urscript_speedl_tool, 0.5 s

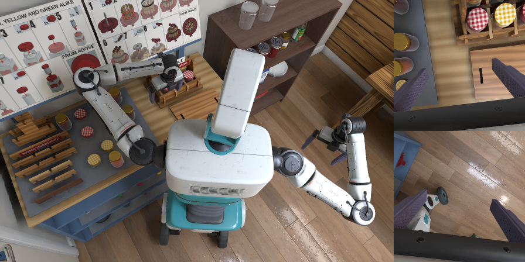R 620 1046 476, 0 100 0, 85 1 -53, 128. L -71 1034 754, -10 98 17, 83 -1 55, 128. Base. Camera 2054, 7 88 48, 100 -8 0

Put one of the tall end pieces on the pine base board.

speedl(in_tool([0.000, 0.000, 0.000, 0.00, 0.00, 0.00]), a=5) # right
rq_move(0) # right
speedl(in_tool([0.062, -0.205, 0.027, 0.00, -0.07, -0.01]), a=5) # left
rq_move(0) # left
set_base([0.000, 0.000, 0.000])
